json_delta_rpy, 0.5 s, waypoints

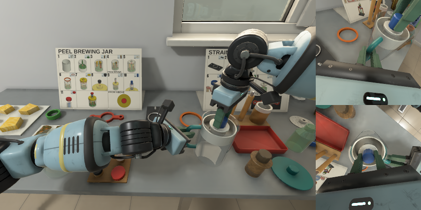R 539 -190 169, 0 0 -100, -67 74 0, 33. L 545 -100 109, 50 -72 -48, -82 -57 0, 14. Base. Camera 226 0 468, 79 0 -61, 0 -100 0

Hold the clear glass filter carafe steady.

{"right": {"position": {"x": 0.3, "y": 0.6, "z": -21.5}, "rotation": {"roll": -0.1, "pitch": -0.1, "yaw": 0.0}, "grip": 0.00}, "left": {"position": {"x": -0.1, "y": 0.1, "z": 0.3}, "rotation": {"roll": 0.1, "pitch": -0.3, "yaw": 0.0}, "grip": 0.00}}
